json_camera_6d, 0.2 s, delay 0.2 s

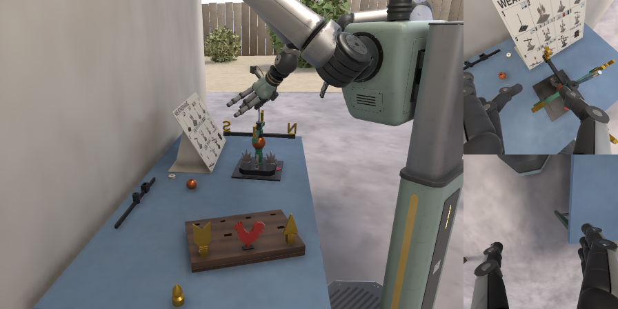R 495 -282 1619, 3 93 36, -99 -3 15, 126, tips 0 -75 145, 23 74 147, 0 74 147, -23 74 147. L 70 -177 1313, -47 55 69, 71 -22 67, 61, tips 0 40 145, 23 -102 129, 0 -39 146, -23 -98 134. Base. Camera 609, -2 -93 -36
{"right": {"position": [0.495, -0.282, 1.619], "rotation": [-0.156, 0.362, -0.919, -0.987, -0.033, 0.154], "gripper": 0.126, "thumb": [0.000, -0.075, 0.145], "index": [0.023, 0.074, 0.147], "middle": [0.000, 0.074, 0.147], "ring": [-0.023, 0.074, 0.147]}, "left": {"position": [0.070, -0.177, 1.313], "rotation": [-0.519, -0.806, 0.285, 0.711, -0.222, 0.667], "gripper": 0.061, "thumb": [0.000, 0.040, 0.145], "index": [0.023, -0.102, 0.129], "middle": [0.000, -0.039, 0.146], "ring": [-0.023, -0.098, 0.134]}, "base": [0.000, 0.000, 0.000]}

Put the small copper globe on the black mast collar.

{"right": {"position": [0.496, -0.282, 1.618], "rotation": [-0.156, 0.363, -0.919, -0.987, -0.033, 0.154], "gripper": 0.126, "thumb": [0.000, -0.075, 0.145], "index": [0.023, 0.074, 0.147], "middle": [0.000, 0.074, 0.147], "ring": [-0.023, 0.074, 0.147]}, "left": {"position": [0.003, -0.140, 1.287], "rotation": [-0.570, -0.773, 0.280, 0.663, -0.230, 0.712], "gripper": 0.063, "thumb": [0.000, 0.041, 0.145], "index": [0.023, -0.102, 0.129], "middle": [0.000, -0.039, 0.146], "ring": [-0.023, -0.102, 0.129]}, "base": [0.000, 0.000, 0.000]}
